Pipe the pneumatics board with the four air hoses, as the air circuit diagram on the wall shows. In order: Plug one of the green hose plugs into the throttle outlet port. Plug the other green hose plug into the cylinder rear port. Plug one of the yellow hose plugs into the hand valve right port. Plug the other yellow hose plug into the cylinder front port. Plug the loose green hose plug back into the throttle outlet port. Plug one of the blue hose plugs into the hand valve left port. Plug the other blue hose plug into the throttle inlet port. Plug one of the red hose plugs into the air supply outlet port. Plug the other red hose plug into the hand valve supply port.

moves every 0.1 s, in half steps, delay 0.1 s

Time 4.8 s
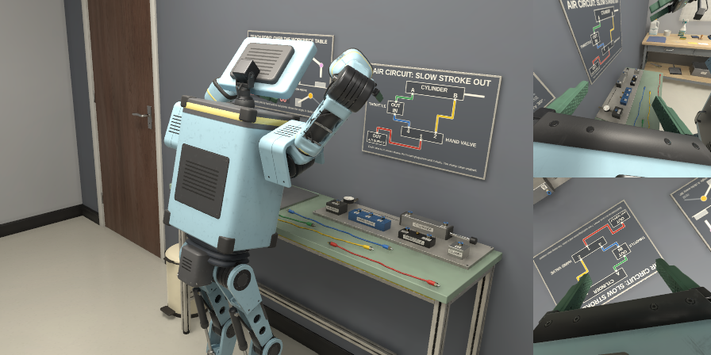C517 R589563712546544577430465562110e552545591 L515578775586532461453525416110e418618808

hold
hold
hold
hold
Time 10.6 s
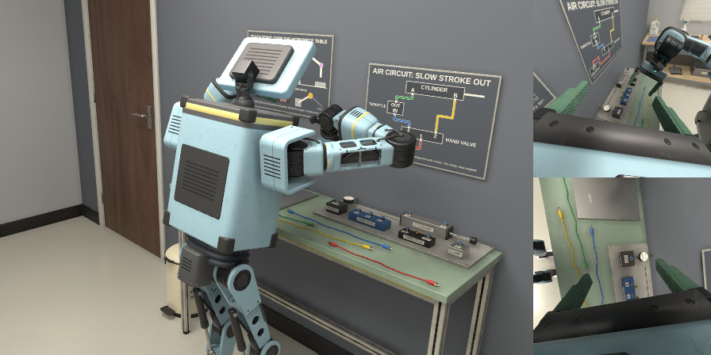C517 R559632735502584554558455568109e604598648 L514577774587532462453526416110e418618809

R461610496447512476460e459502637
R458614493444512473460e443512642
R458612493443512474472e429528638
R457610494443510474500e418542627
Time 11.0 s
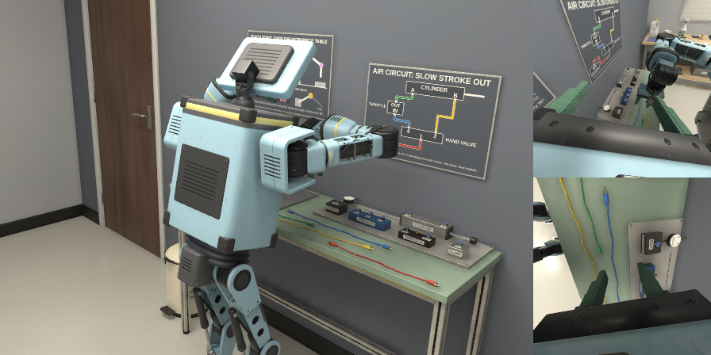C517 R549658735521597514558476578044e595600676 L515578775587532462453526416110e418618809

R458604493446510475500e406532616
R465582495459508482500e419524584
R476558499476506489500e444528551
R486532499488502495500e471516524
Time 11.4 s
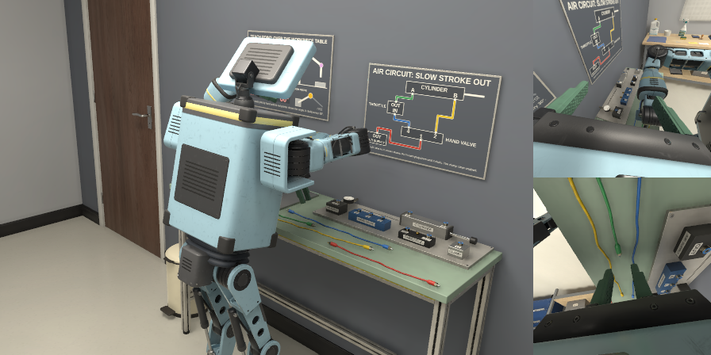C517 R541680733537589475561497579030e577607701 L514578775587532462453526416110e418618809

R496510498e488496510
Re497490503
R500502500
hold
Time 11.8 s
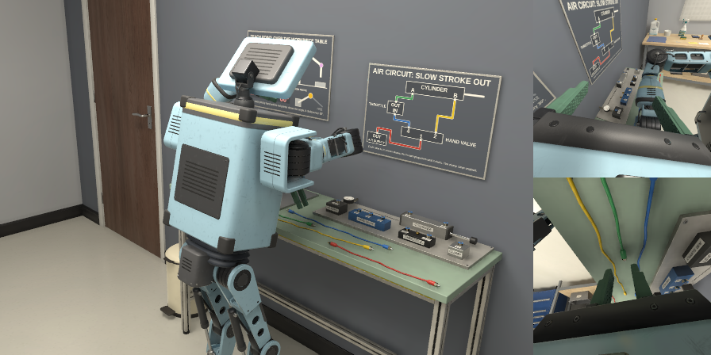C517 R539684733539587469562500578030e572609704 L514577774587532462453526416110e418618809

hold
R512514495500502500491
R522532489
R527544486501502502500
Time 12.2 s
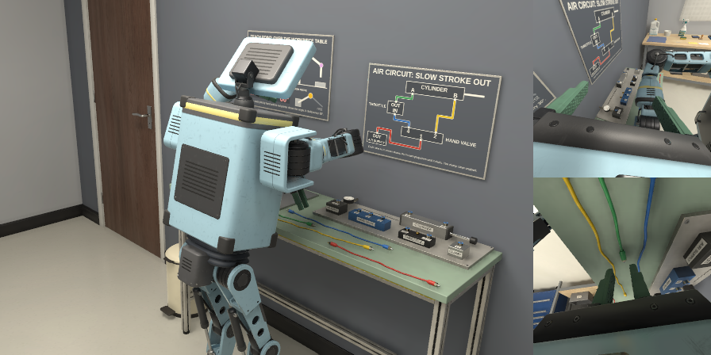C517 R541686732539587469563500578022e573609704 L514577774587532462453526416110e418618809

R525546487501502502500
R521544488
R517540489500502500500
R512532493
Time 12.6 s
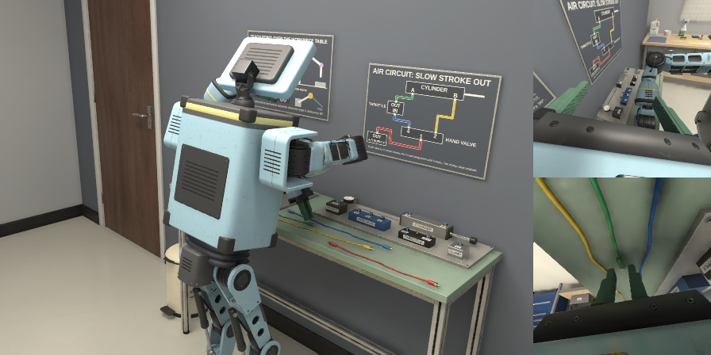C517 R546696729538587469564500577021e576615701 L514577774587532462453526416110e418618809

R508522494
R503512497
R502506499
R500502500
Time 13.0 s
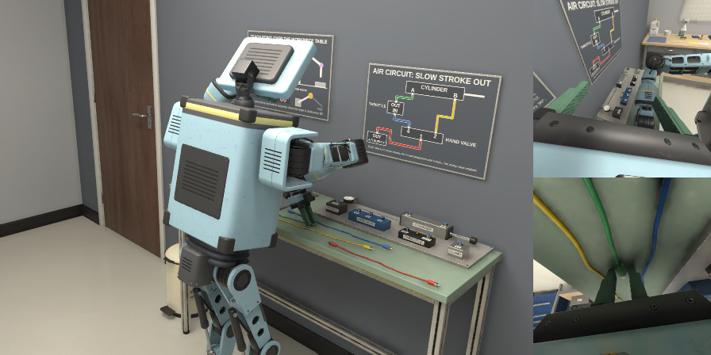C517 R547700728538587469564500577021e577618699 L514577774587532462453526416110e418618809

hold
hold
R500500500500500500478
hold
hold
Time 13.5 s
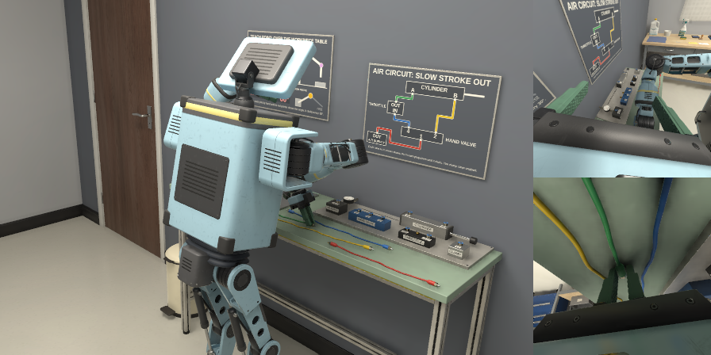C517 R547701728538587469564500577013e577618699 L514577774587532462453526416110e418618809

hold
R506488495501502502500
R519466485505502503500
R540452467514506507500e557452446
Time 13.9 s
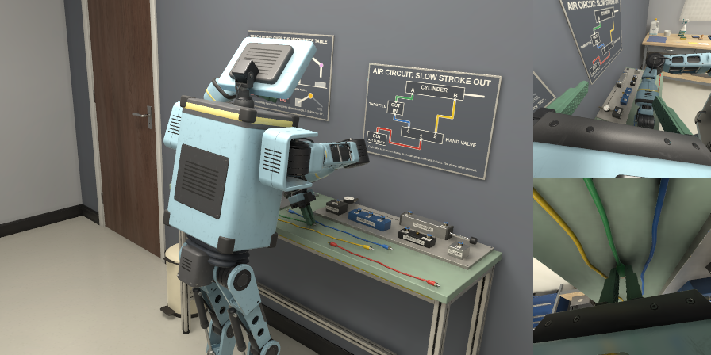C517 R548699727537588469565499576012e578617699 L514578775587532461453526416110e418618809

R559450446523512512500
R574454432528514516500
R578462428528514516500
R581470429527514514500
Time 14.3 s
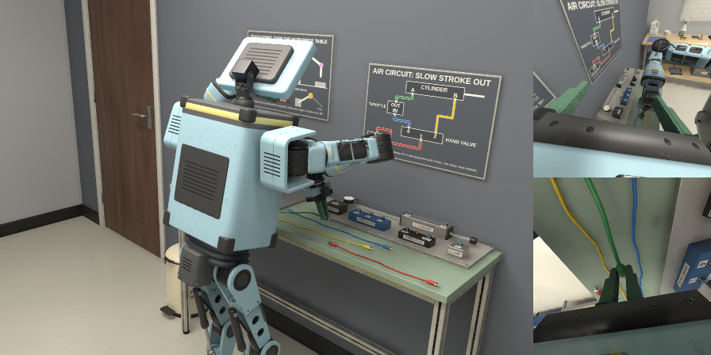C517 R562688715527595484571492570012e594607678 L514577774587532461453526416110e418618809

R584474429526512513500e543478325
R587476429524512511500e521484320
R589478432524512511500e500496317
R593482434524512511500e479504323
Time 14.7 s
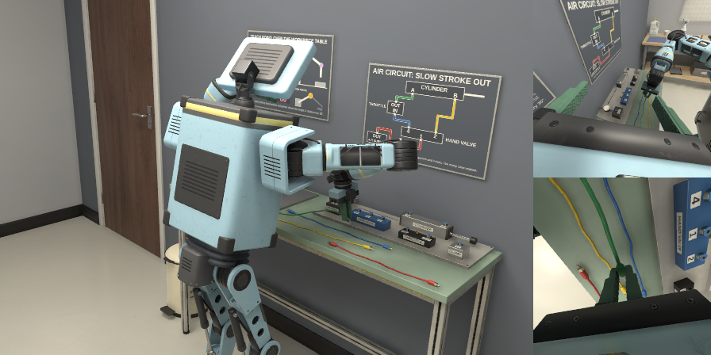C517 R580682700517599501578486561012e604603640 L514577775587532461453526416110e418618809

R595486436526512513500e461510335
R598484440526514513500
R599486445527514511500
R603490449529514513500
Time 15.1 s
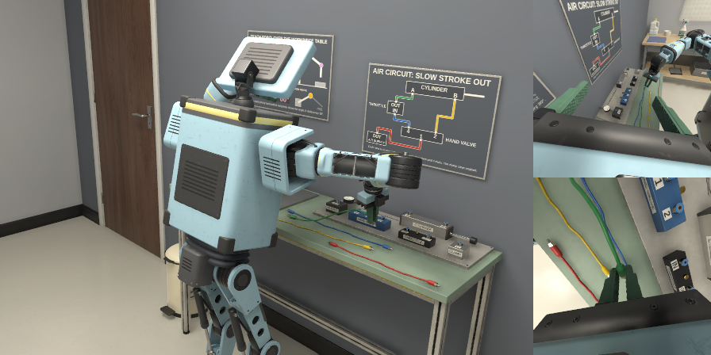C517 R601679685508598519585483550012e597604604 L514577774587532462453526416110e418618808

R607490457531514516500
R610490467534516516500
R613492477538518518500
R609494491542518520500
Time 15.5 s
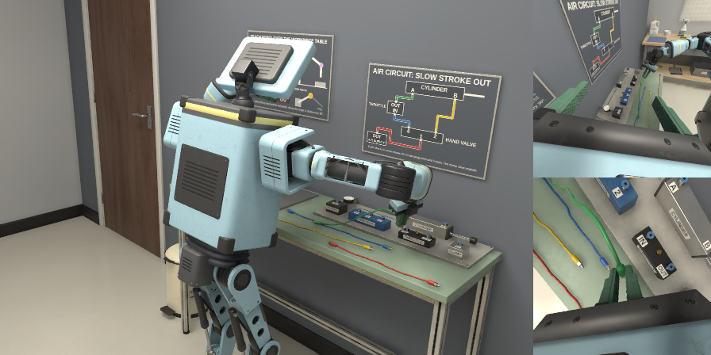C517 R625677676500591542592483535012e588607589 L514577774587532462453526416110e418618808

R599496510545520520500
R587498527545522520500
R571502543547522523500e527532545
R552506551547522523500e521548542
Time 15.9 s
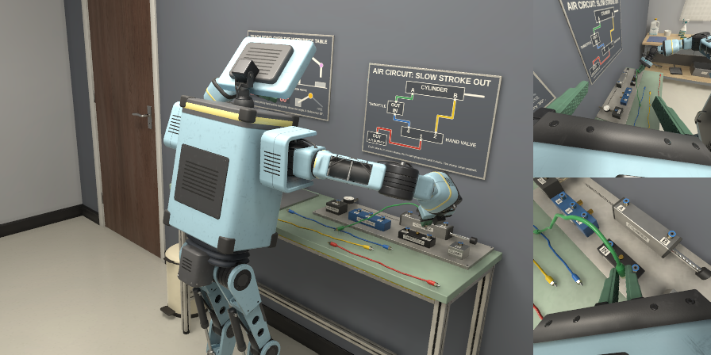C517 R646676679497571570598490515012e591609594 L514577774587532462453526416110e418618808

R531514544542520520500e513550531
R513512528530514514500e504542517
R501508514e501526507
R498504504504500502500
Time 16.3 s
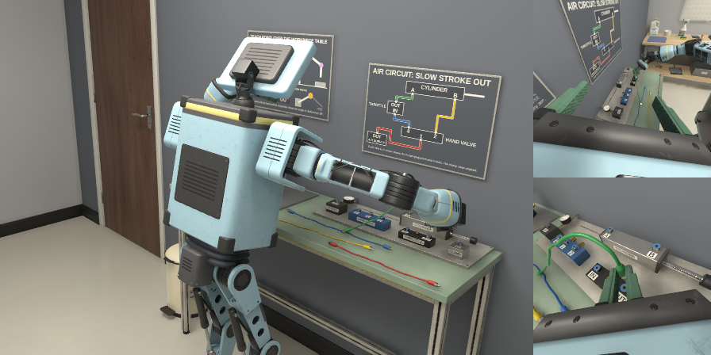C517 R652678686499551586600499502012e594618601 L515577774587532462453526416110e418618809

R497502503
hold
hold
hold
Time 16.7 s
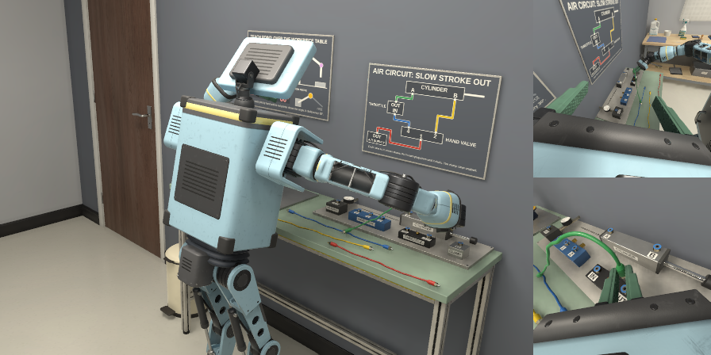C517 R652679686499550587600500502012e594619601 L514577774587532462453526416110e418618809

hold
hold
hold
hold
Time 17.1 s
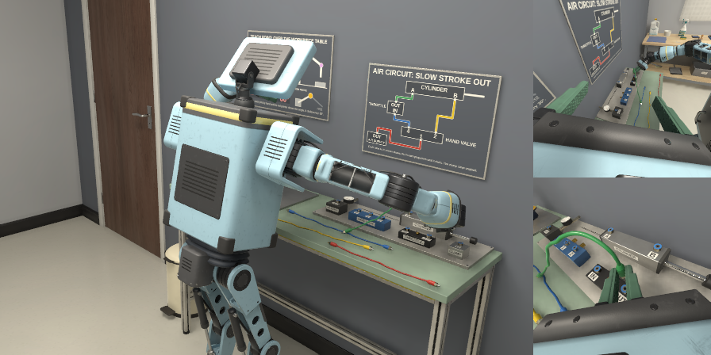C517 R652679686498550587600500502012e594619601 L514577774587532462453526416110e418618809

hold
hold
hold
hold
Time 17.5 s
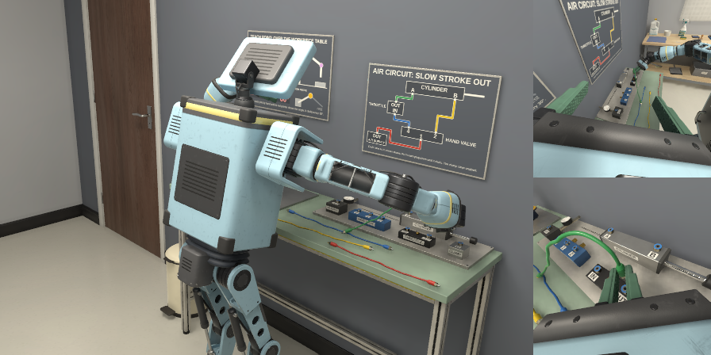C517 R652679686498550587600500502012e594619601 L514577774587532462453526416110e418618809

hold
hold
hold
hold
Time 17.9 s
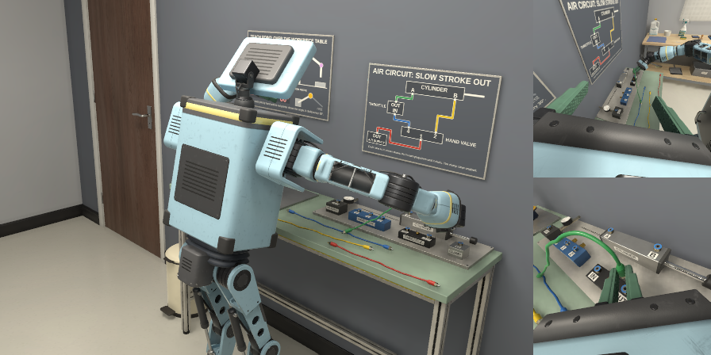C517 R652679687498550587600500502012e594619601 L514577774587532462453526416110e418618809

hold
hold
hold
hold
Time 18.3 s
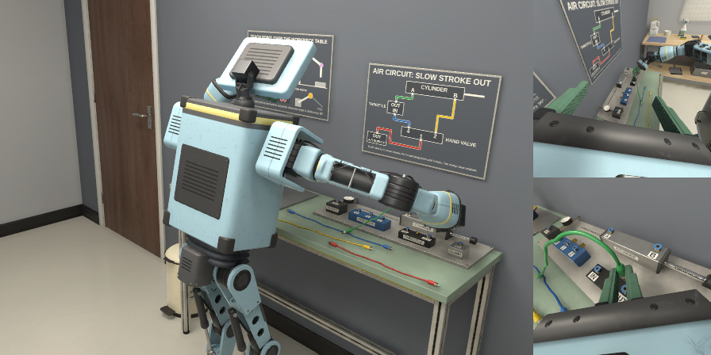C517 R652679687498550587600500502012e594619601 L514577774587532462453526416110e418618809

hold
hold
hold
hold
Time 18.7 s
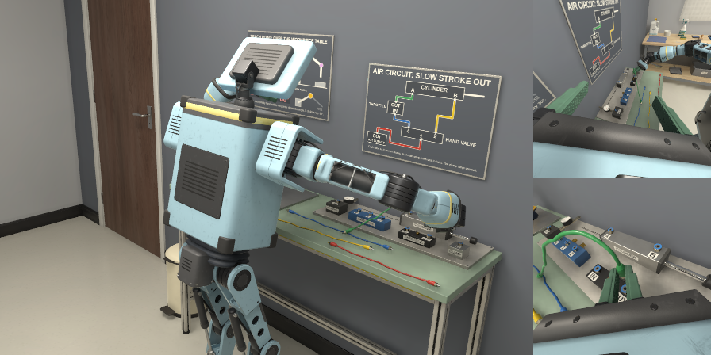C517 R652679686498550587600500502012e594619601 L514577774587532462453526416110e418618809

R499502498
R497508490503500500500
R496516483504500502500
R499520486504500502500
R496520493503500500500
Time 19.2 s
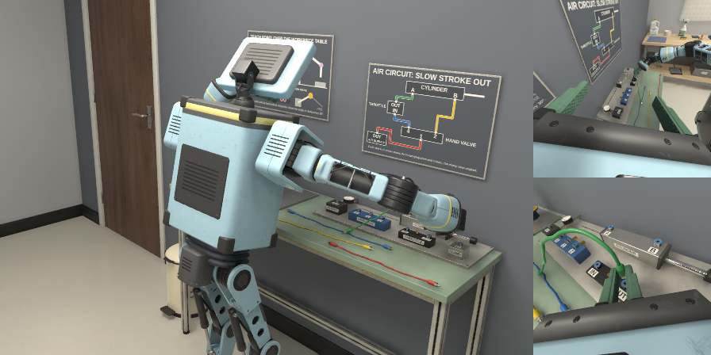C517 R651681684498548588600500502012e594621600 L514577774587532462453526416110e418618809

R499516498
R500512500
R500510500
R500514500e496516501
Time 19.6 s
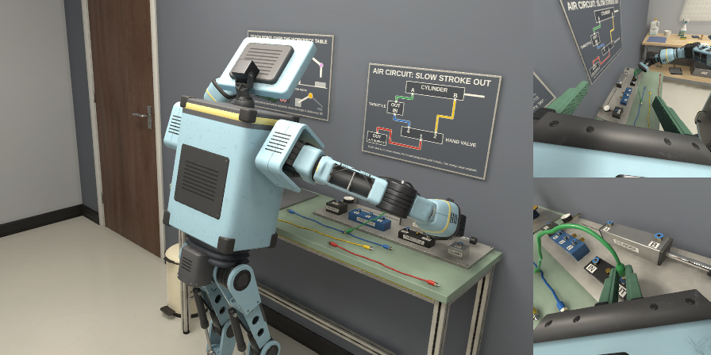C517 R651684684498547588600500502012e593624600 L514577774587532462453526416110e418618809

R500520500e495520504
R502528499e497518505
R502532499e498516507
R500534497e498516504
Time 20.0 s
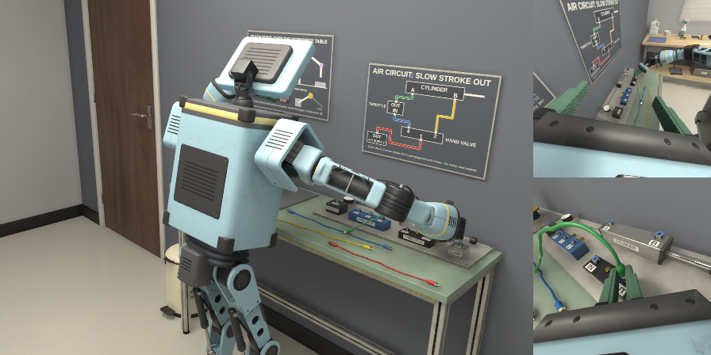C517 R651686683498545589600500502012e592627601 L514578774587532461453526416110e418618808

hold
hold
R502516499
R500508500
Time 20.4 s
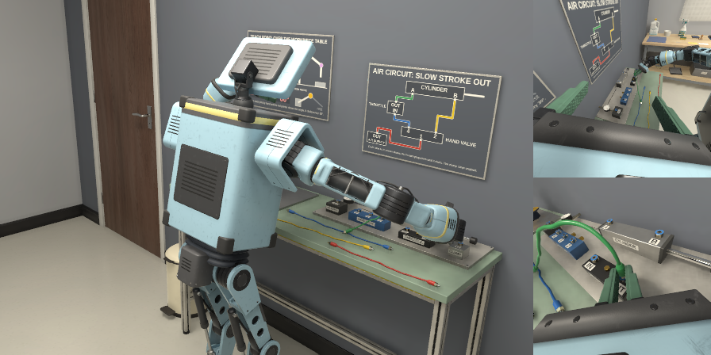C517 R651687683498545589600500502012e592628601 L514578775587532462453526416110e418618809

R500504500
R501500502e495502497
R501498502
hold
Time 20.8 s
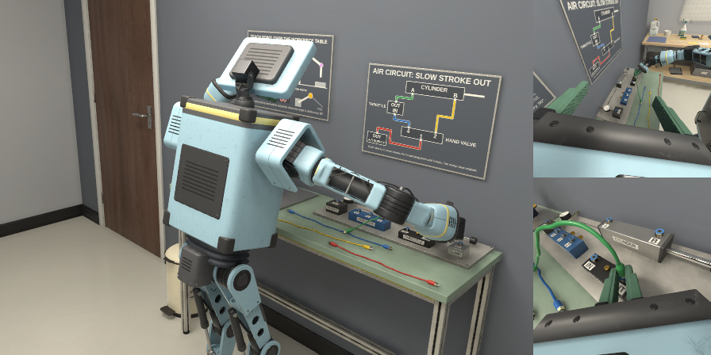C517 R651687684498547588600500502012e592628600 L514577774587532462453526416110e418618809

hold
hold
R500498500500502500518
hold
R499502498500500500500
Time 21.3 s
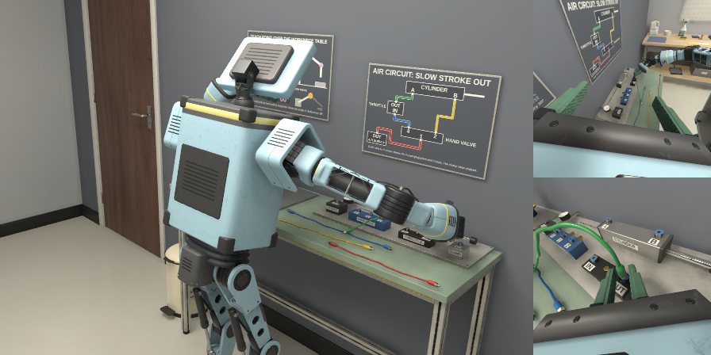C517 R651686684499548588600500501029e592628600 L514577774587532462453526416110e418618809

hold
R501496489
R502486470
R498480460495504507500e485482469
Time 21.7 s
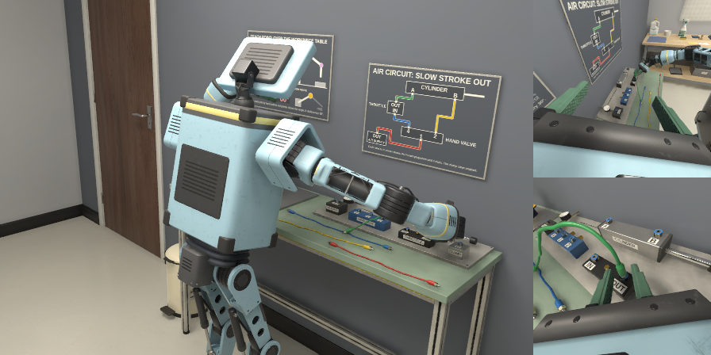C517 R651686682498548588600500502030e592628600 L514577775587532462453526416110e418618809

R493482459488514520500e488474466
R480488472481522531500e488460466
R464492491478526536500
R447496507475528539500
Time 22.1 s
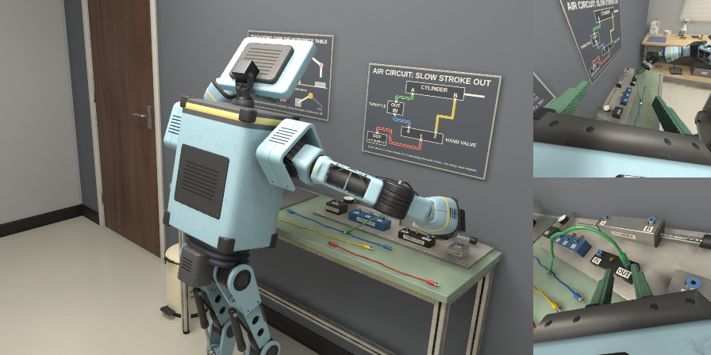C517 R648682675500556583598516488030e589621592 L514577774587532462453526416110e418618809

R434500520475526539500
R429498530476526537500
R423498535478526536500
R420498537479524535500
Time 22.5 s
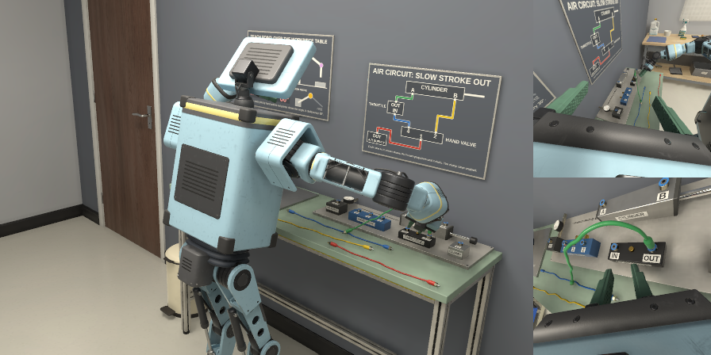C517 R634681680499571571585538464030e587614588 L514577774587532462453526416110e418618809

R415498541478524536500
R413496542478526536500
R410494545476526537500
R406494549475528539500
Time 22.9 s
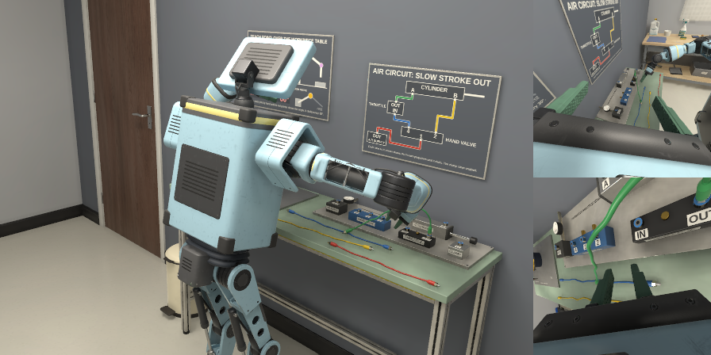C517 R615681689491580559564550442030e588614589 L514577774587532462453526416110e418618809

R407496548475530542500
R412498544473530543500
R424502539475530542500
R435508535475530542500
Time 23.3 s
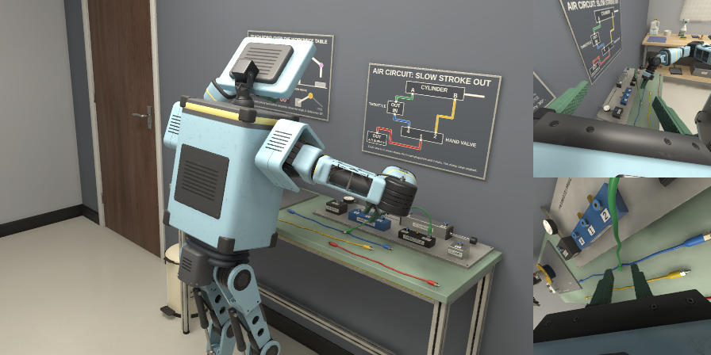C517 R595680699478586547532551421030e592621598 L514577774587532462453526416110e418618809

R451512525478524536500
R470516514485518525500
R485514507491510515500
R494506502497504505500
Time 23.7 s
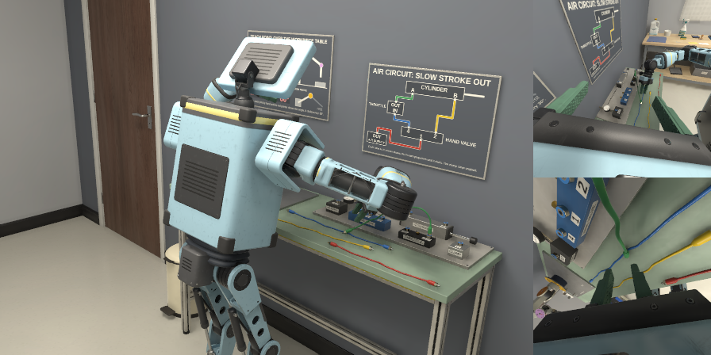C517 R586683704466585539506544410030e595628607 L514577775587532462453526416110e418618809

R498502501
R501500502500500500500
hold
R500500500
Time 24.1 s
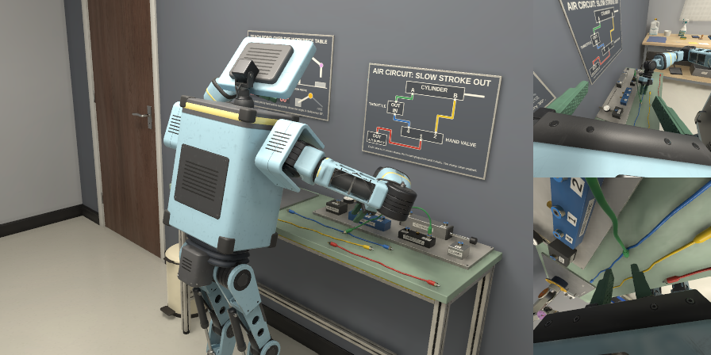C517 R585683705465585539505543410030e595628608 L514577774587532462453526416110e418618808

R500500500500500500491
R496512501e503498503
R488528505
R485540510
R482546512
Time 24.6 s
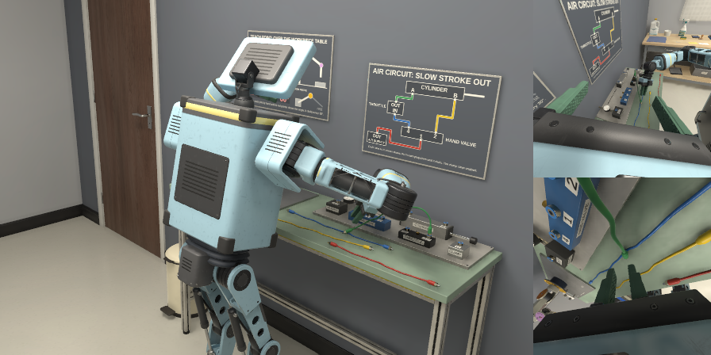C517 R584686705465585539505543410021e596629608 L514578775587532462453526416110e418618809

R485546513
R485544513500498500500
R489534512
R494524508
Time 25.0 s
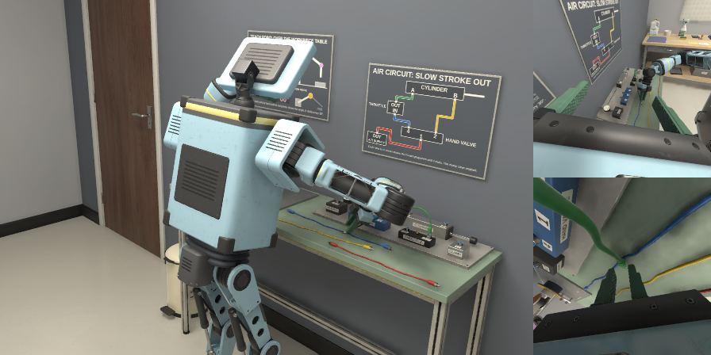C517 R581696708464585538506543410021e595634612 L514577774587532462453526416110e418618809

R495514504
R498508501
hold
hold
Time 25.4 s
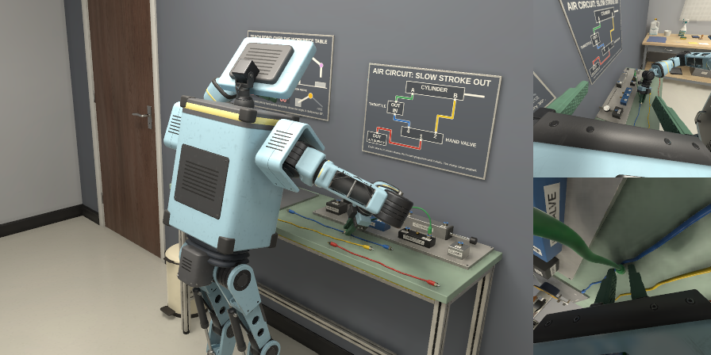C517 R580700709464585538506543410021e595636613 L514577774587532462453526416110e418618809

R500502500500500500479
hold
hold
hold
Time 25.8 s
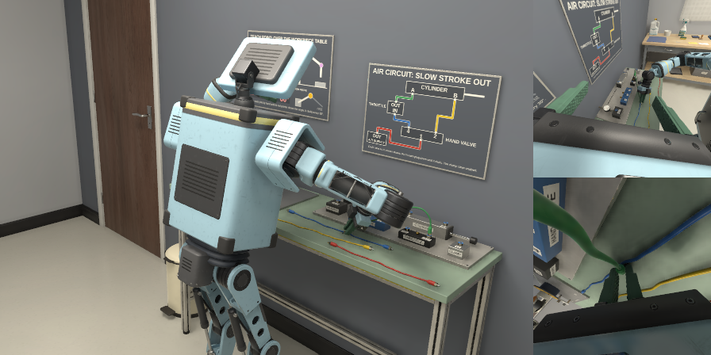C517 R580700709464585538506543410013e595636613 L514578774587532462453526416110e418618809

hold
R504486502500502497500
R511460504499502493500
R530432509502502477500
R552420517503506456500
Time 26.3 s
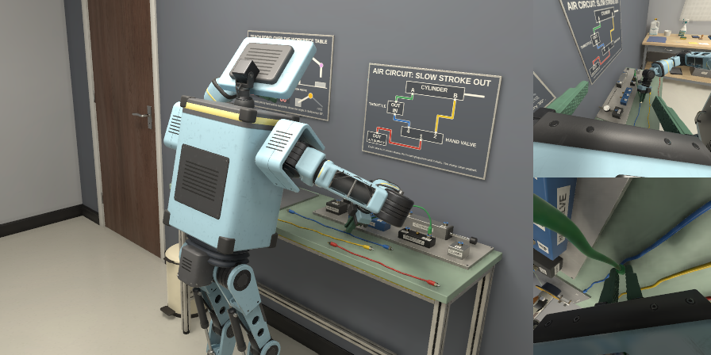C517 R581696709467586539506543410013e595635613 L514577774587532462453526416110e418618809

R577422525503508443500
R596436532503510443500
R610452537499512449500e514486540
R618464540495514453500e515492550
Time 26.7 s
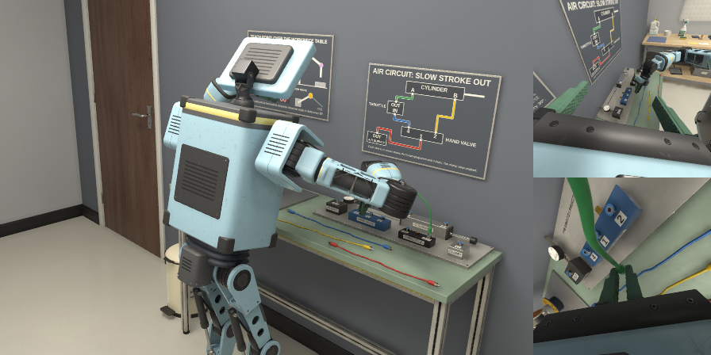C517 R597680714503591541518540410013e598629615 L514577774587532462453526416110e418618809

R620476539491514458500e514498561
R617486539487514462500e512502568
R617494539479512465500e509502580
R618500537472512466500e505498594
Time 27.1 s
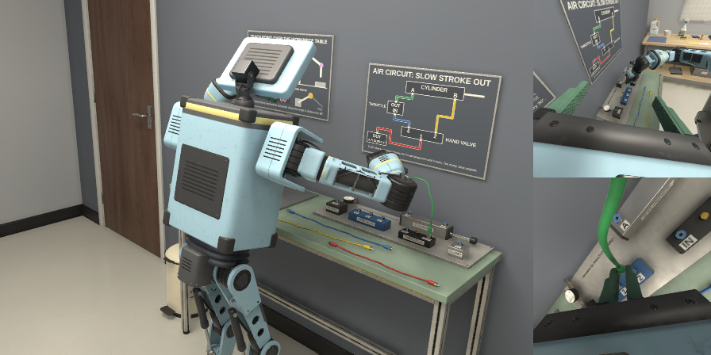C517 R623674723536588533519527406013e601628628 L515578775587532462453526416110e418618809

R597510530472512472500e501498590
R565516519474508477500
R536518509481504487500
R513510503492502494500
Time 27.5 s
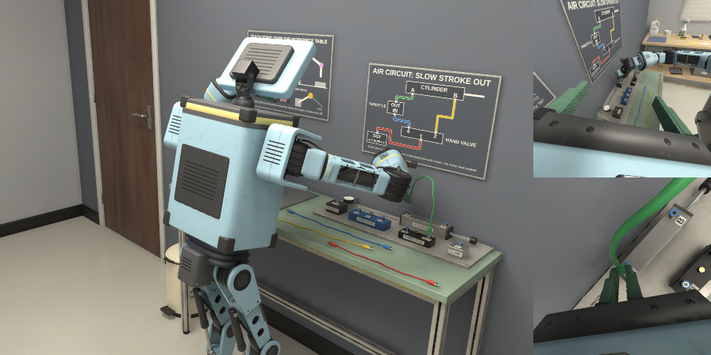C517 R642674729554583514516507401013e601628647 L515578775587532462453526416110e418618809

R502506499
hold
hold
hold
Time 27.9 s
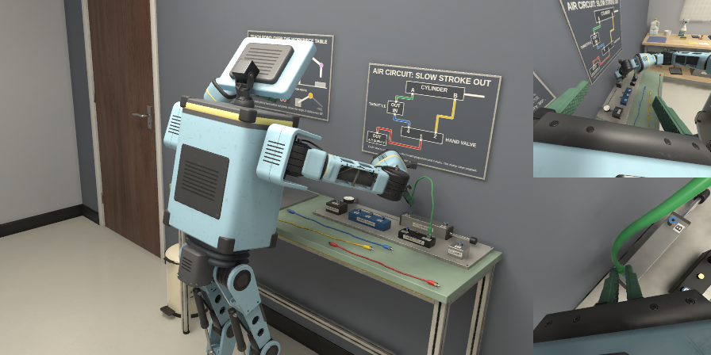C517 R645676729558581508514500401013e601628649 L514577774587532462453526416110e418618809

hold
R499508498500500497500
R499516496501500494500
R500520497
R500516500
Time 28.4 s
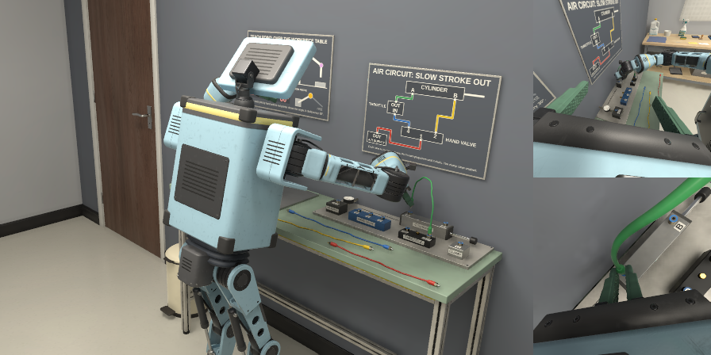C517 R645678729559581509514500401013e601629649 L514577774587532462453526416110e418618809

R500512500
R500510500
R500512500
R500514500
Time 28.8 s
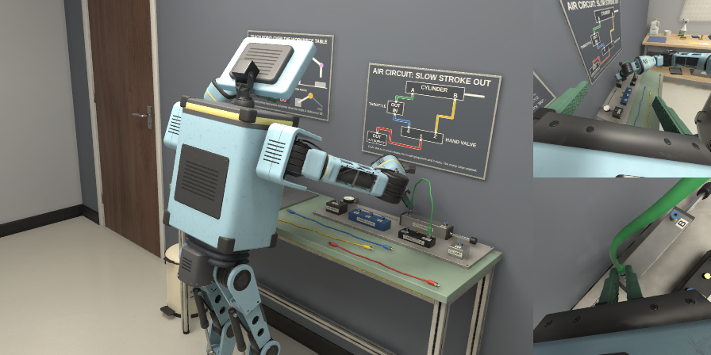C517 R645681729560580509514500401013e600630649 L514577774587532462453526416110e418618809

R497520500
R497526500
R497530500
R496532498
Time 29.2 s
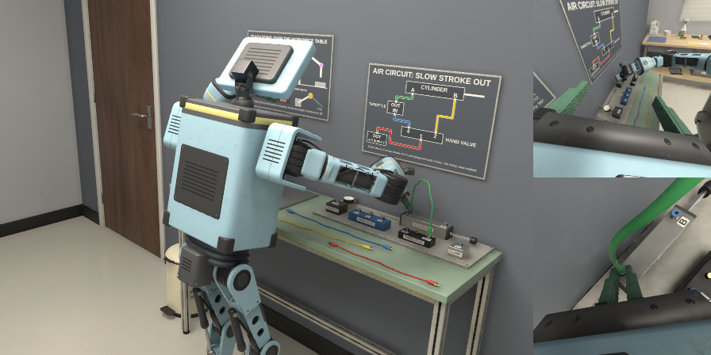C517 R645682729561579509514500401013e600631649 L514577774587532461453526416110e418618809

R496532498
R496522498
R497516500
R497508500
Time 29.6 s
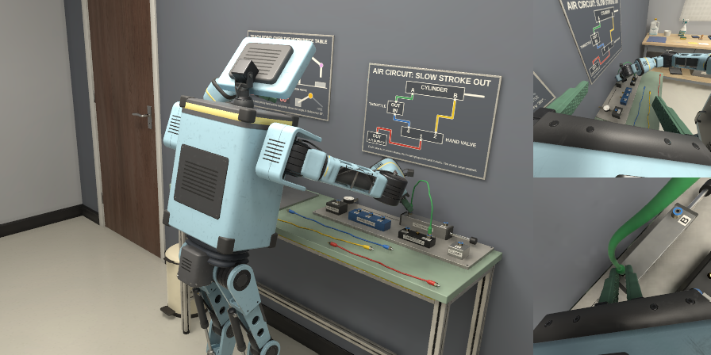C517 R645683729562578509514500401013e600632649 L514578774587532462453526416110e418618809

R499504498
R499500498
R499498498
hold
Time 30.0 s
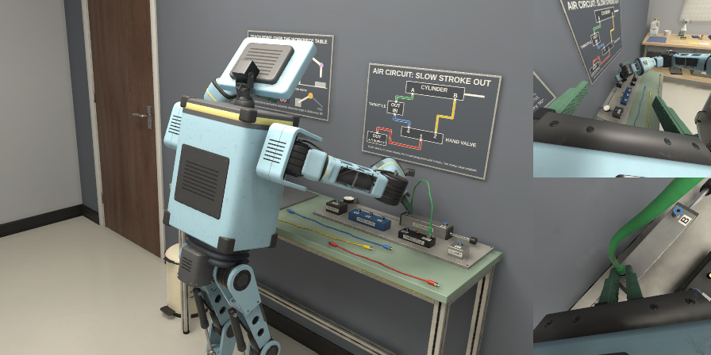C517 R645683729560579509515500401013e600632649 L515578775587532462453526416110e418618809

hold
hold
R499498498500500500517
hold
hold
